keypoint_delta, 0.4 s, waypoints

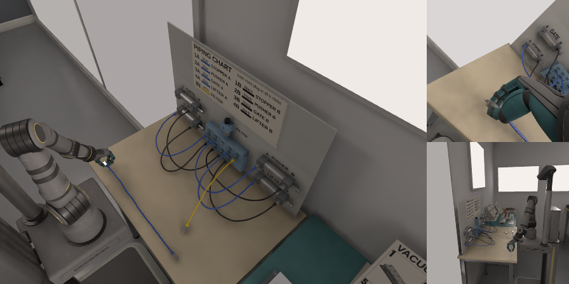R -464 1025 764, -4 100 -2, 76 4 65, 9, tips 13 27 104, 19 48 105, 4 49 104. Base. Camera 1058, 0 75 66, 100 -1 0

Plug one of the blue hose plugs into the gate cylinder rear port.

R498498508507500505494500491t503523491i498486494m500492497 B500500500
